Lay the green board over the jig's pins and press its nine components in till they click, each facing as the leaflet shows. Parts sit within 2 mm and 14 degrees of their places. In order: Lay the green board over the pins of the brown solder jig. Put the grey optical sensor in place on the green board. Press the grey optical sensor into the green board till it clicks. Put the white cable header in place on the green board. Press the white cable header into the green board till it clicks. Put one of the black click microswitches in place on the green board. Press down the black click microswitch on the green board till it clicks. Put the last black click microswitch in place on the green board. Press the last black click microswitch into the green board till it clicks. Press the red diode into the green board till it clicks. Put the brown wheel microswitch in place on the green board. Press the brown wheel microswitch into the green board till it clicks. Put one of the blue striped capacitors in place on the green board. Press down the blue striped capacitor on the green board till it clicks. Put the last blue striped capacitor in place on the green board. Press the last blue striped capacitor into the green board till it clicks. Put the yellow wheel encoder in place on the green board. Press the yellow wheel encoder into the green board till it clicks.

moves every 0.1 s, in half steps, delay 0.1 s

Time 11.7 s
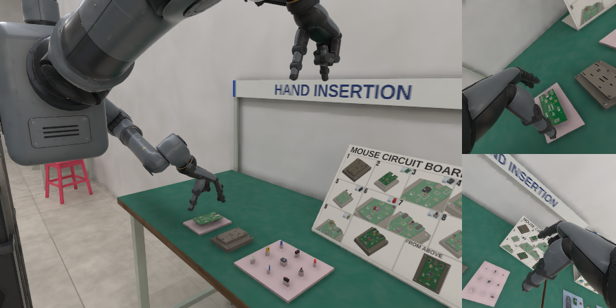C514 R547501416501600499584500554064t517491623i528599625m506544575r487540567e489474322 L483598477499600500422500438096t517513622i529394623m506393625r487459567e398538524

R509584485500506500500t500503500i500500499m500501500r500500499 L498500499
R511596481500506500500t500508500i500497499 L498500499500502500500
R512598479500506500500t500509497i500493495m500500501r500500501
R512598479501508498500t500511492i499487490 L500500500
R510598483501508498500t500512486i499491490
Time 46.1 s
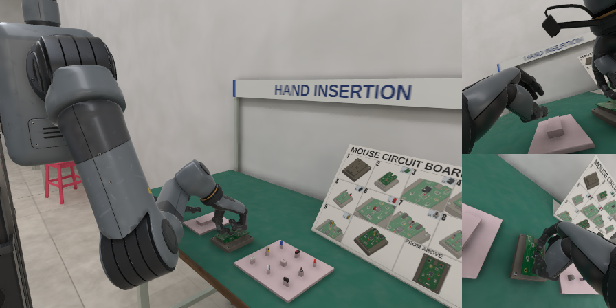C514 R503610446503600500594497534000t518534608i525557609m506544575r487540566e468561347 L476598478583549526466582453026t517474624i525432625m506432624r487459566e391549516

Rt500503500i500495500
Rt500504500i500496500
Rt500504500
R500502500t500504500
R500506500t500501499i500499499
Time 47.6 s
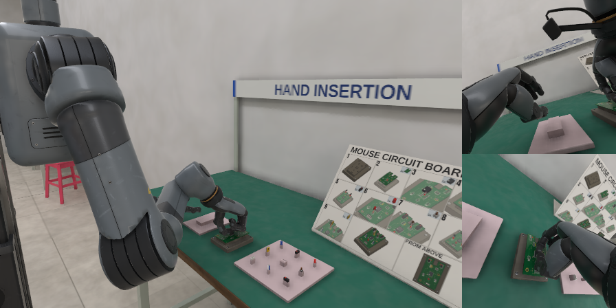C514 R503611446503600500594497534000t516540607i524550608m506544569r487541561e468561347 L476598478583549526466582453026t517474624i525432625m506432624r487459566e391549516

R512482479500468500500r500500504
R515486467499454502500
R519492458499440502500e548424425
R520496456501434503500e554406426
R520496456501434503500e556396440
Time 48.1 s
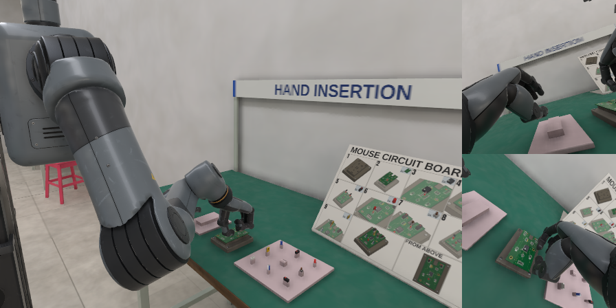C514 R507607438502600501573498569004t517532608i525561608m506544575r487540567e478544330 L476598478583549526466582453026t517474624i525432625m506432624r487459566e391549516

R520498456501432503500
R520500456501432503500
R521498459504436502500
R520498461504438502500
R520500465501450503500
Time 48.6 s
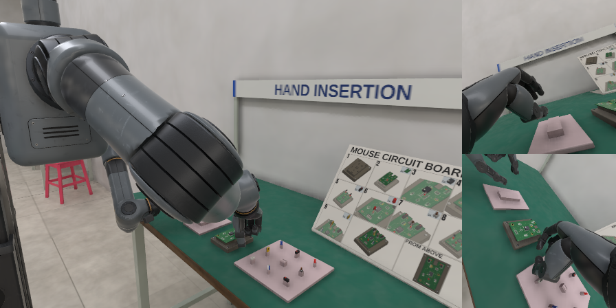C514 R511607428500600502525498597004t517532608i525561608m506544575r487540567e491521324 L477598478583549526466582453026t517474624i525432625m506432624r487459566e391549516

R519500473501464503500
R515500478502470501500
R512500479500470500500
R511506481500472500500
R507514485501476503500
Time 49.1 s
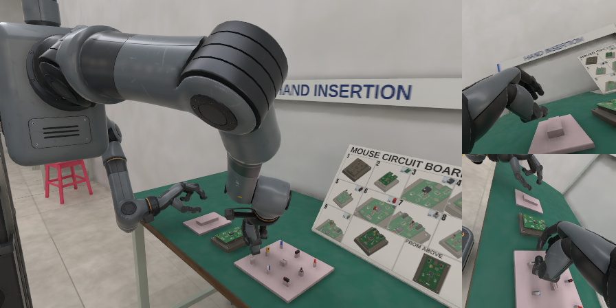C514 R516607420499600504488496599004t517532608i525561608m506544575r487540567e502501331 L476598478583549526466582453026t517474624i525432625m506432624r487459566e391549516

R504520491501482503500
R500524496
R497522497
R500516500
hold
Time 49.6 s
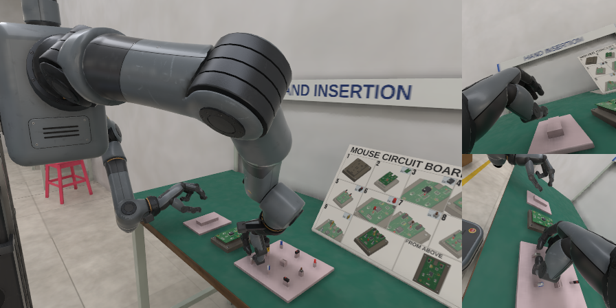C514 R517613418497600505476495597004t517532608i525561608m506544575r487540567e503505333 L477598478583549526466582453026t517474624i525432625m506432624r487459566e391549516

hold
hold
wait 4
R502502501
R501502503
hold
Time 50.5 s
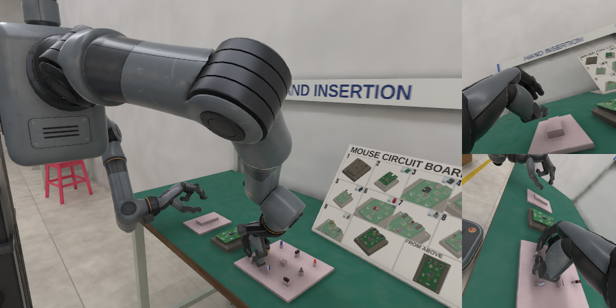C514 R517614418497600504476495597004t517532608i525561608m506544575r487540567e503506334 L477598478583549526466582453026t517474624i525432625m506432624r487459566e391549516

hold
R500500500
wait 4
Rt500507500i499496501
hold
Ri499495500
Rt500504500i499494500
Rt500498499
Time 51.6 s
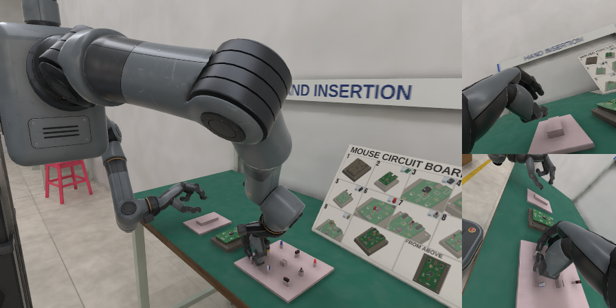C514 R517614418498600504476495597000t517538608i525556609m506544575r487540567e503506334 L477598478583549526466582453026t517474624i525432625m506432624r487459566e391549516

Rt501500499i500499499
Rt501501498i500500498m500500498r500500498 L500500500
Rt501504498i500499498m500500497r500500497
R500496500i500498499m500500497r500500497
R502490501m500500497r500500498
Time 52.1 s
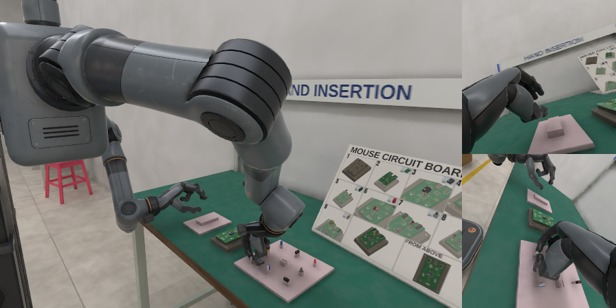C514 R517614418497600504476495597000t517537607i525554608m506544572r487540564e503506334 L477598478583549526466582453026t517474624i525432625m506432624r487459566e391549516

R501482503t500503500
R499480502
R500484500r500501499
R500492500
hold
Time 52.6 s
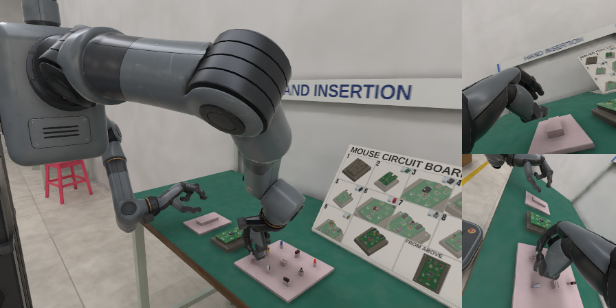C514 R517610419498600504476495597000t517538608i525554609m506544570r487541562e503503333 L477598478583549526466582453026t517474624i525432625m506432624r487459566e391549516

R500500500
hold
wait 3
R499500502498506499500
R496500505498514499500t501502499
R491498509500522500500
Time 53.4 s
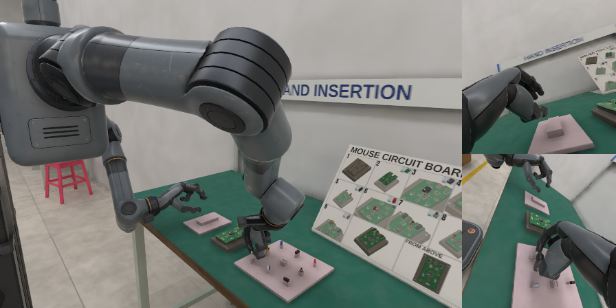C514 R517610419498600504479496598000t517538608i525554609m506544570r487541562e503502333 L477598478583549526466582453026t517474624i525432625m506432624r487459566e391549516

R488498512500526500500t501501499r500499501e491504487
R484498515500526500500m500500501e479528475
R480500515500530500500i500499500e462556463
R482500516501536498500
R483500517501540498500
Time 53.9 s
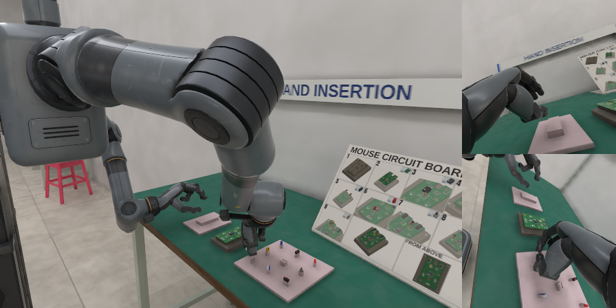C514 R513609423498600503504497600000t517538608i525554609m506544571r487540563e496512326 L477598478583549526466582453026t517474624i525432625m506432624r487459566e391549516

R481500522501546498500
R478500529499560497500e414618480
R474500532499570497500e401632496
R473500529501576498500e399626517
R470500530502576496500e404614537
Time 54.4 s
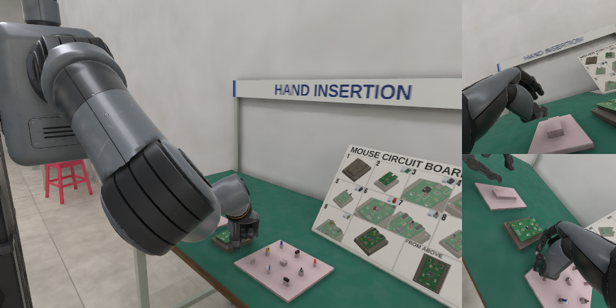C514 R507609430501600503553497584000t517538608i525555609m506544571r487540563e475541323 L477598478583549526466582453026t517474624i525432625m506432624r487459566e391549516

R467500533500574496500
R468500531499568497500
R470502530501560498500
R475504526501550498500
R481506518500538500500
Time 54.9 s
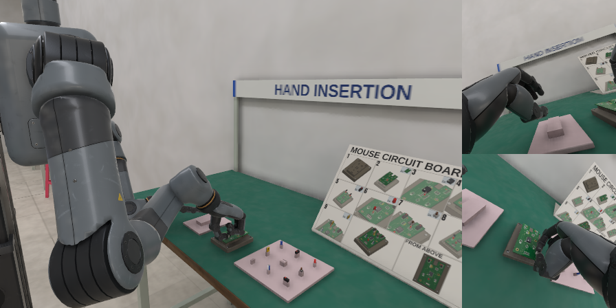C514 R499609438505600503593494537000t517538608i525555609m506544571r487540563e454562340 L477598478583549526466582453026t517474624i525432625m506432624r487459566e391549516

R487508509500524500500
R493510506500512500500
hold
R499502502
hold
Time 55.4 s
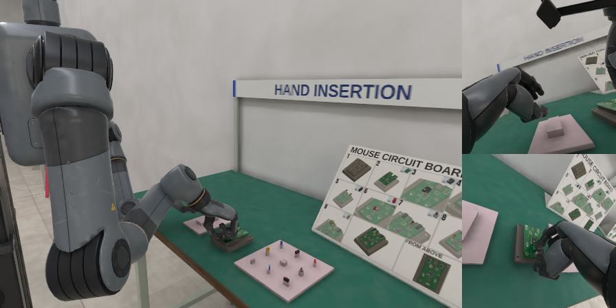C514 R497611440505600503598494521000t517538608i525555609m506544571r487540563e451565345 L477598478583549526466582453026t517474624i525432625m506432624r487459566e391549516

hold
R500500500
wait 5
R499502497
R500504496
R501504498e506498496
hold
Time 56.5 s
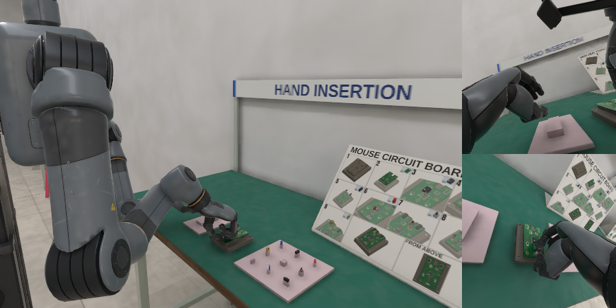C514 R497611440505600503598494521000t517538608i525555609m506544571r487540563e451565344 L477598478583549526466582453026t517474624i525432625m506432624r487459566e391549516

R500500500
Ri500499499
hold
hold
R502498501
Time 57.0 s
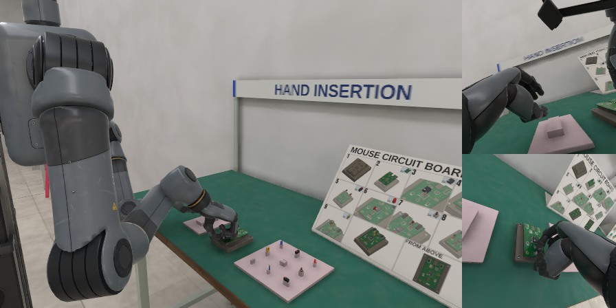C514 R497611440505600503598494521000t517539607i525553608m506544571r487540563e452565344 L477598478583549526466582453026t517474624i525432625m506432624r487459566e391549516

R501498503
hold
hold
hold
hold
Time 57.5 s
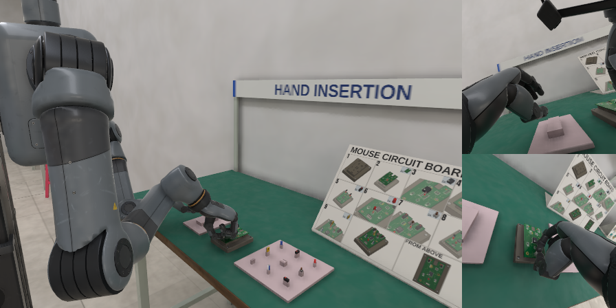C514 R497611440505600503598494521000t517539607i525554608m506544571r487540563e452565345 L477598478583549526466582453026t517474624i525432625m506432624r487459566e391549516

hold
R500500500500496500500
R500498500500492500500
R500498500500494500500
hold
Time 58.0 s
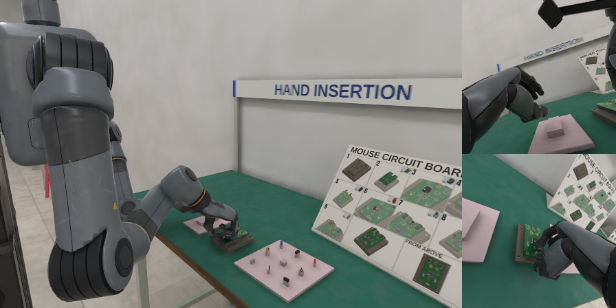C514 R497611440505600503597494525000t517538608i525554609m506544571r487540563e453564344 L477598478583549526466582453026t517474624i525432625m506432624r487459566e391549516

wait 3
R499498497
hold
R501500498
R501502498
hold
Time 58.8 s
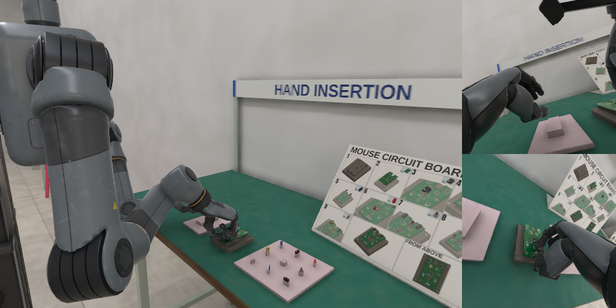C514 R497611440505600503597494525000t517538608i525554609m506544571r487540563e452564343 L477598478583549526466582453026t517474624i525432625m506432624r487459566e391549516

R500502500
hold
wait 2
R500502500
R500504500
hold
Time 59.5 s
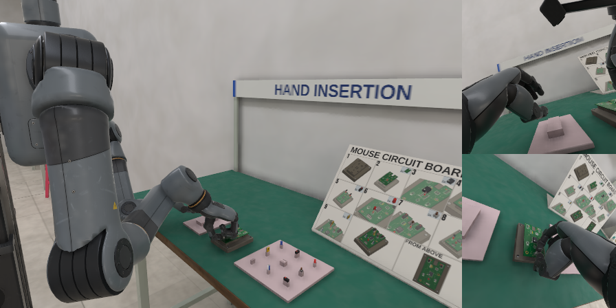C514 R497612440505600503597494525000t517538607i525554608m506544571r487540563e452564343 L477598478583549526466582453026t517474624i525432625m506432624r487459566e391549516

hold
R499500502
hold
R500500500
hold
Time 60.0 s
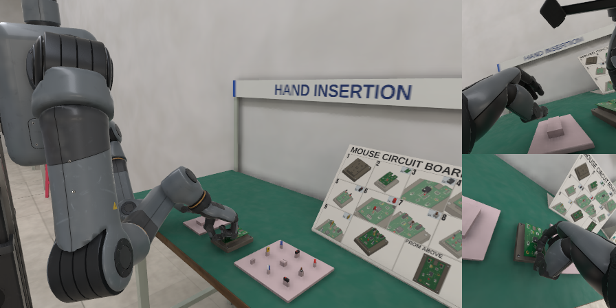C514 R497612440505600503597494525000t517539607i525553608m506544571r487540563e452564343 L477598478583549526466582453026t517474624i525432625m506432624r487459566e391549516

hold
hold
hold
Rt500499500i500501500
Rt500498500i500503500
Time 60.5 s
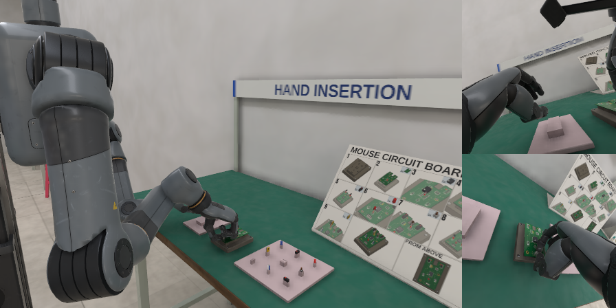C514 R497612440505600503597494525000t517538607i525554608m506544571r487540563e452564343 L477598478583549526466582453026t517474624i525432625m506432624r487459566e391549516

Rt500496500i500505500m500500501
Rm500500502r500500502
Rt500497500m500500503
Rr500500502
hold
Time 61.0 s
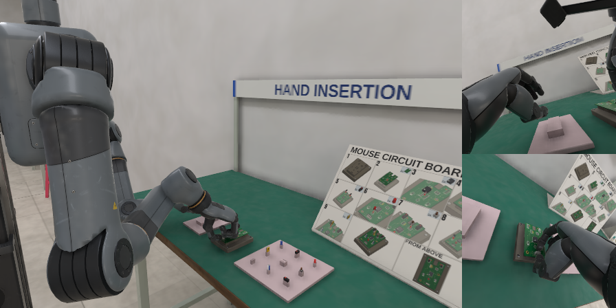C514 R497612440505600503597494525001t517534607i525558608m506544574r487540566e452564343 L477598478583549526466582453026t517474624i525432625m506432624r487459566e391549516

Rr500500501
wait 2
R500494500
R499490502
R498488504
R500488504r500500501
R501492503m500500501
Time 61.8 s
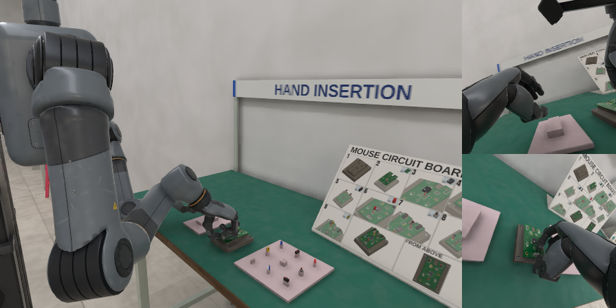C514 R497610440505600503597494525001t517534607i525558608m506544574r487540566e452564344 L477598478583549526466582453026t517474624i525432625m506432624r487459566e391549516

hold
hold
Rt500505500i500496500
hold
Ri500496500
Rt500503500i500496500
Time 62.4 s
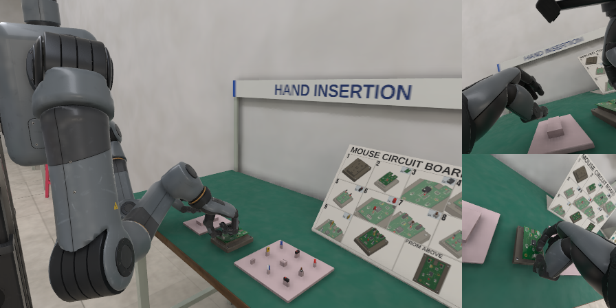C514 R497609441505600503597494525000t517538607i525555608m506544575r487540567e452564344 L477598478583549526466582453026t517474624i525432625m506432624r487459566e391549516

Rt500503500i500496500
Rt500503500
R500502500t500500499i500499500
R500506500t501502499i500497499m500500498r500500498
R500508500m500500497r500500497
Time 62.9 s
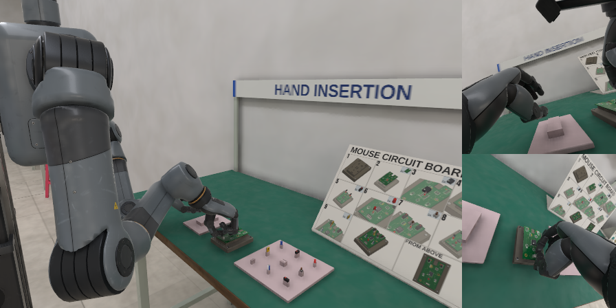C514 R497609441505600503597494525000t517539607i524552609m506544575r487540567e452564344 L477598478583549526466582453026t517474624i525432625m506432624r487459566e391549516

R501508498m500500497r500500497
R501506498m500500497r500500497
R501506498t500502499m500500497r500500497
Rm500500497
Rr500501498
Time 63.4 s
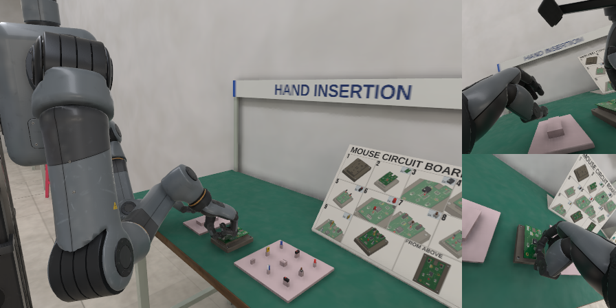C514 R497611441505600503597494525000t517540607i524551609m506544570r487540562e452564344 L476598478583549526466582453026t517474624i525432625m506432624r487459566e391549516

hold
R502498496t501501500i500500499r500501500
R503492495500498500500t501496500i501506500m500500502r500499503
R508486488500488500500t500490501i501512500m500500505r500499505
R518482480498476499500t500488502i501513501m500500506r500499505
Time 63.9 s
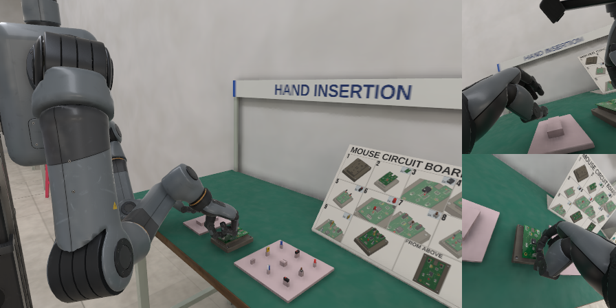C514 R498609439505600503596494529000t517536607i525557608m506544571r487540563e453563342 L477598478583549526466582453026t517474624i525432625m506432624r487459566e391549516

R531486466497462501500t500491501e546454438
R542492453499448502500e563428417
R549496446499438502500t500499499
R550498444499434502500
R552498445500434500500
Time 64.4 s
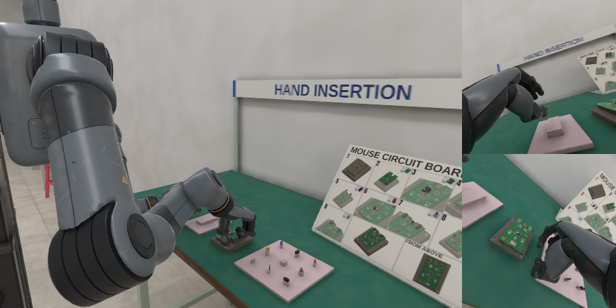C514 R509607427503600503571496571010t517528608i526565609m506544575r487540566e469543322 L477598477583549526466582453026t517474624i525432625m506432624r487459566e391549516

R553498443500434500500
R549498448499440502500
R543498456501452503500
R536500461501460503500
R530500463499464502500
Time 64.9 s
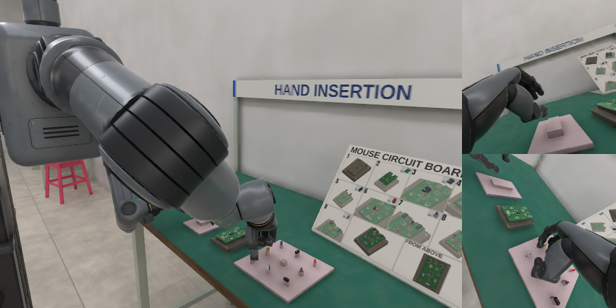C514 R520607414500600504526496596010t517528608i526565609m506544575r487540566e489512318 L477598478583549526466582453026t517474624i525432625m506432624r487459566e391549516

R525498470500470500500
R523498473500476500500e532448526
R519500478500480500500e523468522
R514500480499480502500e514480513
R514500480499478502500e505498504
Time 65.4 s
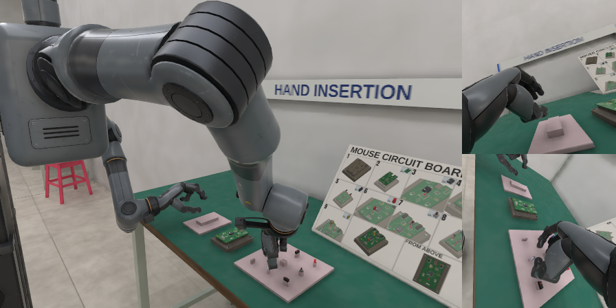C514 R526607407500600504506496600010t517528608i526565609m506544575r487540566e496499324 L477598478583549526466582453026t517474624i525432625m506432624r487459566e391549516

R513500482499476502500e498514499
R519502473499468502500e496528498
R531504461499456502500
R529510465502460501500
R522518477502472501500
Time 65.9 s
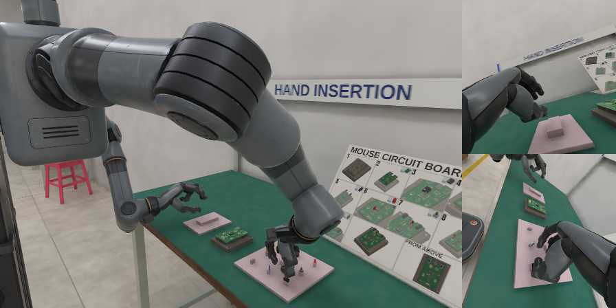C514 R532608400499600504476496597010t517528608i526565609m506544575r487540566e496503324 L476598477583549526466582453026t517474624i525432625m506432624r487459566e391549516

R510524487
R504524495500496500500
R501520498
R502512501
R502506501
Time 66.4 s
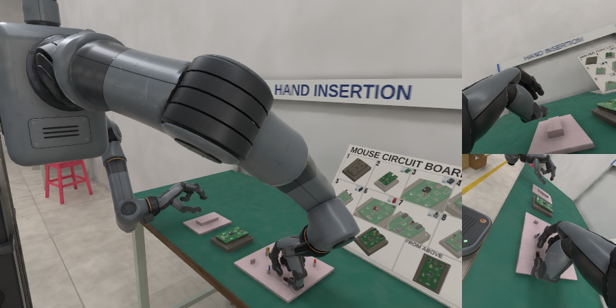C514 R534613398498600505467495594010t517528608i526565609m506544575r487540566e497510327 L477598478583549526466582453026t517474624i525432625m506432624r487459566e391549516

R500502500
hold
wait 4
R501500498
hold
R501502498
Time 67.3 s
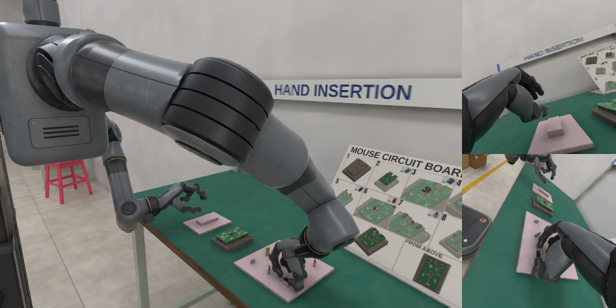C514 R534614397498600505467495594010t517528608i526565609m506544575r487540566e497510327 L477598478583549526466582453026t517474624i525432625m506432624r487459566e391549516

hold
hold
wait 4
Rt500505500i499494499
hold
Ri499495500
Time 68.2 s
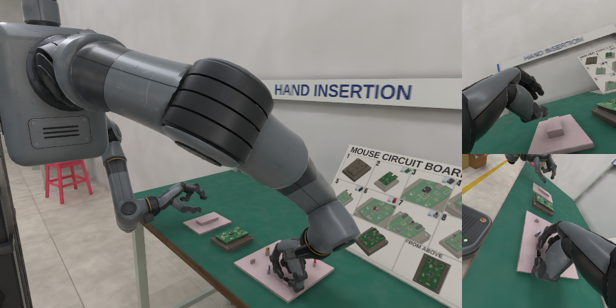C514 R534614397498600505467495594005t517531608i525561609m506544575r487540566e497511327 L477598478583549526466582453026t517474624i525432625m506432624r487459566e391549516

Ri500495500
Rt500496500i500495500
Rt500497500i500499500
Rt500500499i500499499m500500499r500500499
Rm500500497r500500498
